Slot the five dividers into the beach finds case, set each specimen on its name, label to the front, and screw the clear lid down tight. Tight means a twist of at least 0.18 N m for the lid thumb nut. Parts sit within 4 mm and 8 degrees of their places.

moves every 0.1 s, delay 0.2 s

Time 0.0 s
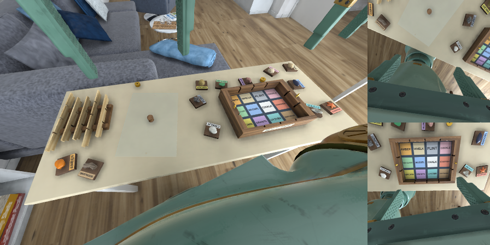C560 R589539326501600501592499540110e623490262 L490526286500600499592500539110e425483256

hold
L493505502500493500500
L482514507500481500460
R499499499 L468524513500468500460
R499499499 L458531518500457500460
L452536519500451500460
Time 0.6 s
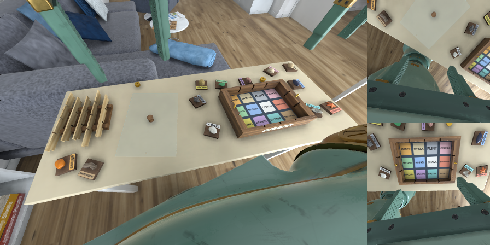C560 R589539326501600501592499540110e623490262 L483532289500600499579500562070e418486256

L451538520500449500500
L450539521501448500500
L450538521501447501500
L449538520500447501500
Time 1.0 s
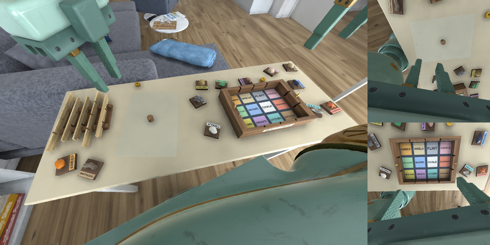C560 R589539326501600501592499540110e623490262 L463548298501600500517500599030e404497254

L449538521500447500500
L449539521501447500500
L450540521501447501500
L452541520500448501500
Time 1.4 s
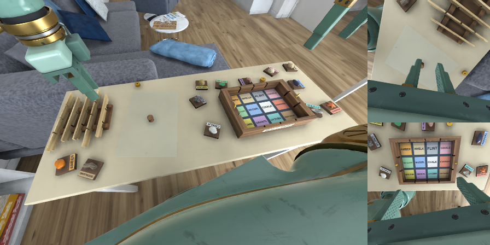C560 R589539326501600501592499540110e623490262 L441565307501600500443501582030e394508251

L455542519500449501500
L461541516501453501500
L471536512501461501500
L480530508501470501500
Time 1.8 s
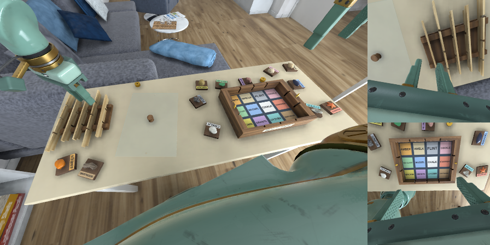C560 R589539326501600501592499540110e623490262 L423582315500600499403501522030e389521251

L489524505501478501500
L496516503501486500500
hold
L500500500500499500500
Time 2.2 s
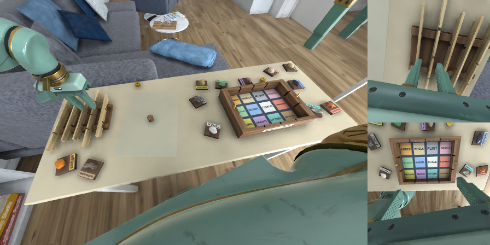C560 R589539326501600501592499540110e623490262 L417593318500600500401500487030e388528252

hold
hold
L497504505
L492511513501499500500
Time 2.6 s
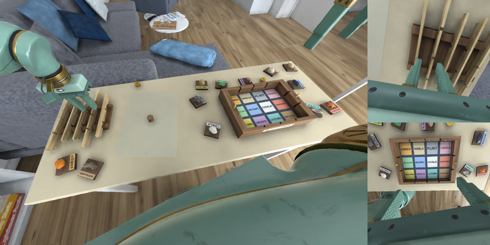C560 R589539326501600501592499540110e623490262 L417594318500600500401500486030e388528252

L491516514
L495517508501500500500
L498515502
L500512500
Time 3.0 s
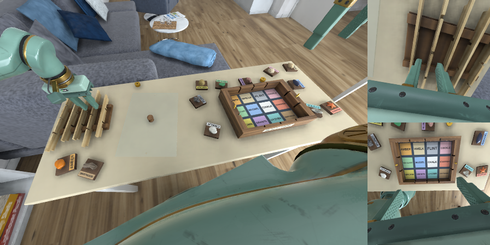C560 R589539326501600501592499540110e623490262 L414600322500600500401500486030e390532254

L500508500
hold
hold
hold
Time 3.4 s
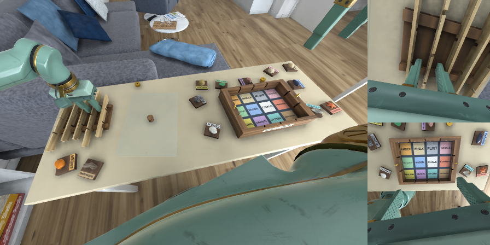C560 R589539326501600501592499540110e623490262 L414603323500600501401500486030e390534255

hold
L500499500500500500470
hold
hold
hold
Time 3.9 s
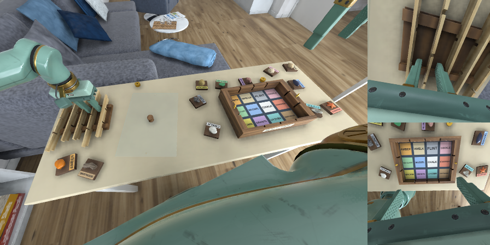C560 R589539326501600501592499540110e623490262 L414603323500600501401500486004e390534255

L501499499
L501494499
L500488499
L500480500
L500477500
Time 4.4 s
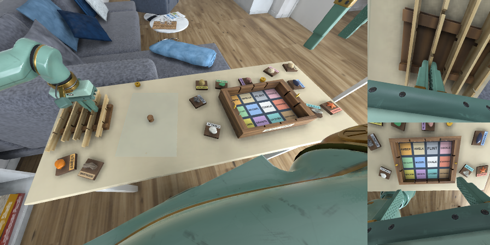C560 R589539326501600501592499540110e623490262 L414602323500600501401500486004e390533254

L500484500
hold
hold
L500498499
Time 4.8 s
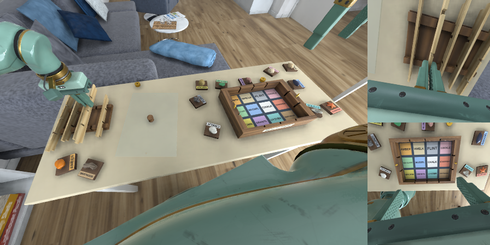C560 R589539326501600501592499540110e623490262 L414595323500600501401500486004e390529254

L500492499
L502485500500498500500
L511478500500490500500
L524476499500479500500
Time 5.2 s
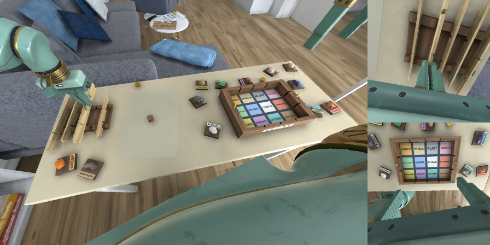C560 R589539326501600501592499540110e623490262 L414592323500600501401500485004e390528254

L544480499500468500500
L560486499500461500500
L569493499500457500500
L572497498500455500500
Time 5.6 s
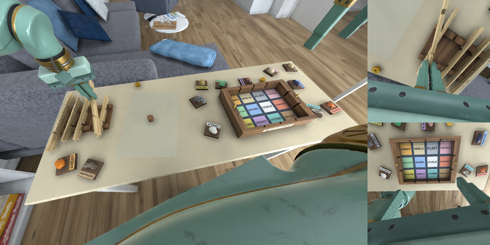C560 R589539326501600501592499540110e623490262 L431584322500600501416500445004e395524259

L572499498500454499500
L572499499501454499500
L571500499501455499500
L570501498500456499500
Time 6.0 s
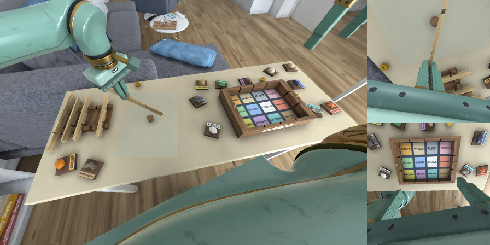C560 R589539326501600501592499540110e623490262 L461583322499600500468500405004e409527270

L561501498500462499500
L550501499501469499500
L537503499501476499500
L526504499500482499500
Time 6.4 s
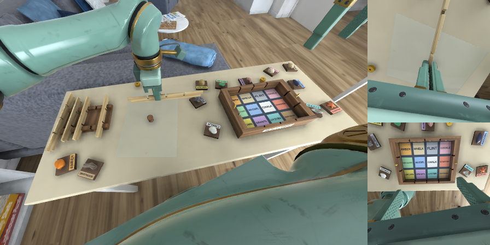C560 R589539326501600501592499540110e623490262 L487583321500600500523500403004e427531279

L514503500500490500500
hold
hold
hold
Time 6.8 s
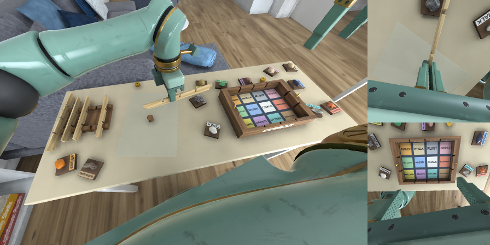C560 R589539326501600501592499540110e623490262 L495585320500600500539500408004e434533280

hold
hold
B499496498
B499489495
B498480491
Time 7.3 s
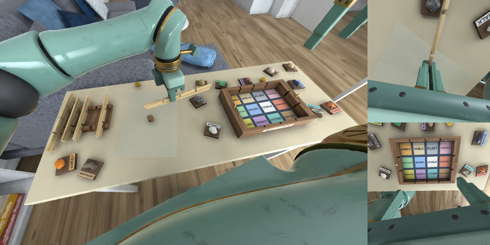C560 R589539326501600501592499540110e624490262 L495585320500600500539500408004e434533281

L502500500 B496473487
B495466484
B494460481
B494456479
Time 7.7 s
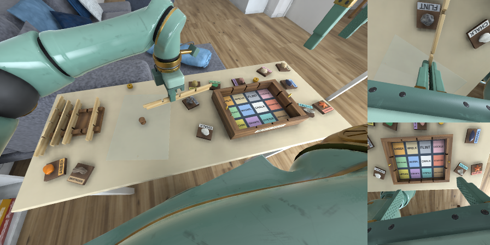C560 R589539326501600501592499540110e625490262 L495585320500600500539500408004e436533281

B493453477
B493451476
B493450477
B493452477
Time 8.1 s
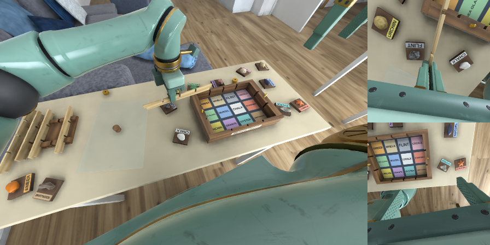C560 R589539326501600501592499540110e626490261 L495585320500600500539500408004e437533282

B493455478
B494459480
B495464483
B496471486
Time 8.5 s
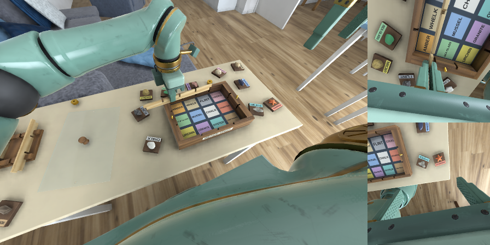C560 R588539326501600501592499540110e625490262 L495585320500600500539500408004e436533281

B498478490
B499486494
hold
hold
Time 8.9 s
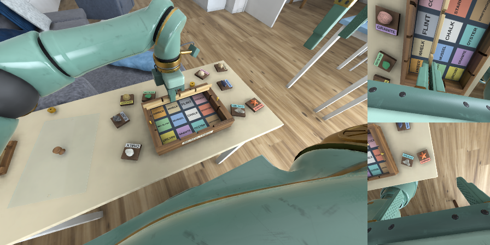C560 R588539326500600501592499540110e623490262 L495585320499600500539500408004e434533281

hold
hold
hold
hold
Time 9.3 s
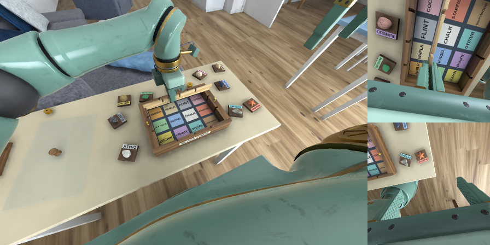C560 R589539326501600501592499540110e623490262 L495585320500600500539500408004e434533280

hold
L500506495
L500513492500499500500
L500514494
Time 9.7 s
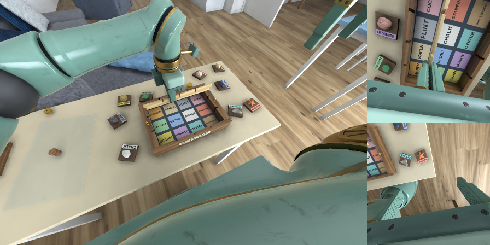C560 R589539326501600501592499540110e623490262 L495585320500600500539500408004e433533280

L500512497
L500506499
hold
hold
